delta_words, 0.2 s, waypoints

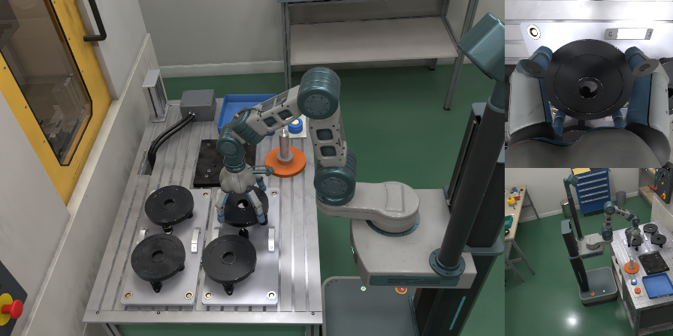R -134 1102 964, 0 100 0, -74 0 -67, 153, tips 0 -89 158, 88 0 158, 0 84 158, -84 0 158. Base. Camera 1203, -6 70 71, 100 9 0

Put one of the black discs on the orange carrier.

R right 10 up 32 away 14 tipaway 0 close 15t500536505i442502501m499443498r557502499 B500500500
